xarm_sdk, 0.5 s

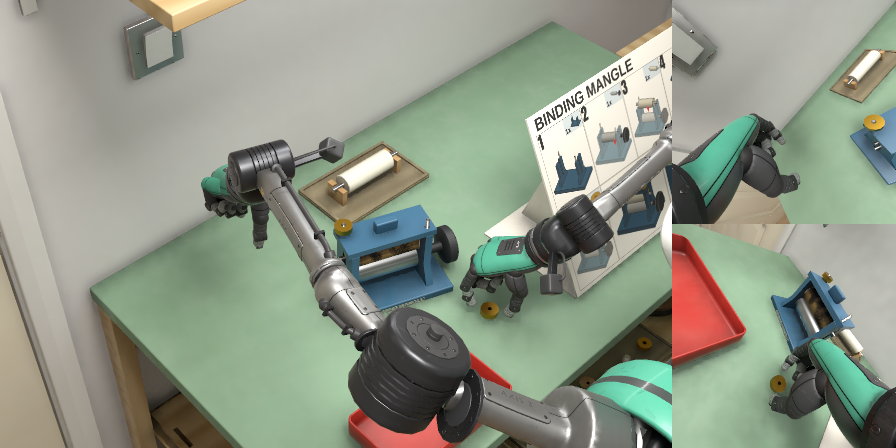R 443 18 848, 0 -1 -100, 90 44 0, 26, tips 15 18 125, 16 75 126, 6 44 74, -10 40 66, -21 39 59. L 684 276 1012, 0 0 -100, -96 29 0, 32, tips 15 -15 124, 15 -79 125, 6 -44 74, -10 -40 66, -22 -39 60. Base. Camera -108 850 1967, 52 -49 -70, -68 -74 1
right.set_servo_cartesian([443.1, 18.1, 847.8, -179.9, 0.3, 115.8])
right.set_gripper_position(231)
right.move_thumb(14.9, 18.4, 124.6)
right.move_index(15.6, 75.3, 125.8)
right.move_middle(6.0, 43.8, 74.0)
right.move_ring(-9.6, 39.9, 66.0)
right.move_little(-21.4, 39.3, 59.4)
left.set_servo_cartesian([684.3, 276.4, 1012.2, 179.9, 0.0, -106.9])
left.set_gripper_position(283)
left.move_thumb(15.1, -14.6, 124.1)
left.move_index(14.8, -79.5, 125.2)
left.move_middle(6.4, -43.6, 73.8)
left.move_ring(-9.8, -39.9, 66.4)
left.move_little(-21.5, -39.0, 60.0)
base.move(0.0, 0.0, 0.0)

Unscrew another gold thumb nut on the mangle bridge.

right.set_servo_cartesian([446.3, 18.9, 894.2, -180.0, 0.0, 113.0])
right.move_thumb(15.0, 18.8, 124.6)
right.move_index(15.6, 75.2, 125.8)
right.move_middle(6.0, 43.9, 73.6)
right.move_ring(-9.6, 40.2, 65.3)
right.move_little(-21.0, 39.3, 59.2)
left.set_gripper_position(282)
left.move_thumb(15.2, -14.7, 124.2)
left.move_middle(5.9, -43.4, 74.3)
left.move_ring(-9.9, -40.1, 66.0)
left.move_little(-21.3, -39.0, 60.0)
base.move(0.1, 0.0, 0.0)
